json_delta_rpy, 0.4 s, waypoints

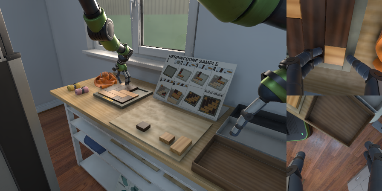R 659 -69 1013, 0 0 -100, 100 0 0, 126, tips 0 -75 146, 12 74 147, -12 74 147. L 163 762 823, 10 -8 -99, -79 61 -13, 52, tips 0 35 145, 12 -34 146, -12 -34 147. Base. Camera 384 -430 1269, -6 91 -42, 100 6 -1

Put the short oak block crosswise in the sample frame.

{"right": {"position": {"x": -0.1, "y": 0.0, "z": 0.1}}, "left": {"position": {"x": 0.5, "y": -0.4, "z": 8.4}, "grip": 0.72, "thumb": {"thumb_x": 0.0, "thumb_y": 21.7, "thumb_z": 0.0}, "index": {"index_x": 0.0, "index_y": -21.8, "index_z": 0.0}, "middle": {"middle_x": 0.0, "middle_y": -22.1, "middle_z": 0.0}}, "base": {"forward": 0.0, "left": -0.1, "turn_left": 0.0}}
